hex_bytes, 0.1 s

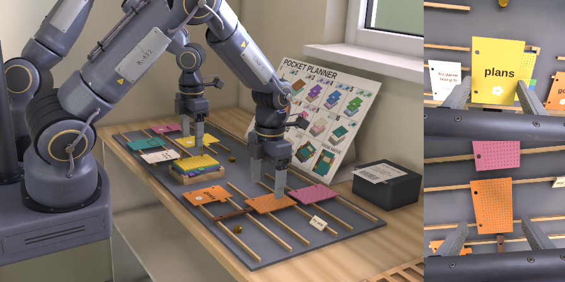R 132 484 1001, 0 100 -1, 49 0 -87, 83. L -52 448 1223, 0 100 0, 49 0 -87, 69. Base. Camera 552, 0 35 94, 100 -1 0

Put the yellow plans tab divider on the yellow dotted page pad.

8008008008008008003E87AE89B8118107FF800765800800800
